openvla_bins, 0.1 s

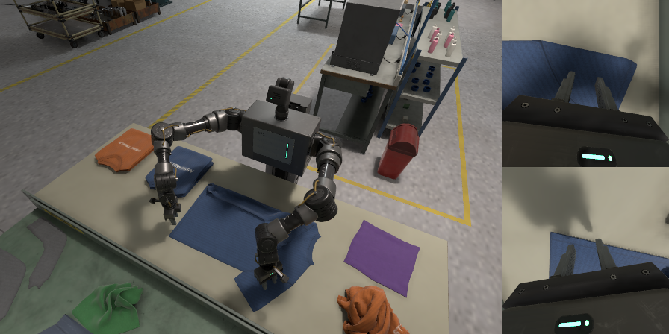R -383 263 1330, -1 70 72, -4 -72 69, 38. L 78 493 1118, 8 80 60, -85 36 -38, 39. Base. Camera 2016, 2 -70 -72

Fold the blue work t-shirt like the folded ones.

127 132 125 128 138 138 88 120 130 126 123 131 127 90 128 128 128
